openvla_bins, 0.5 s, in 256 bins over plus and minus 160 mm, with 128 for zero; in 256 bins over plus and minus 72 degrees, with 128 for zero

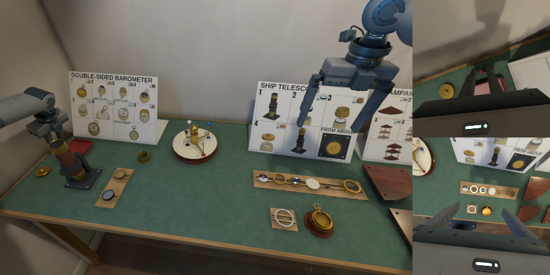R 326 -36 511, 0 74 67, 99 11 -13, 128. L -659 29 845, -32 62 72, 34 -63 70, 30. Base. Head 10 42. Camera 622, 0 -74 -67

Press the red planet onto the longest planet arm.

128 128 128 128 128 128 255 128 133 132 128 128 128 60 128 128 128 128 128
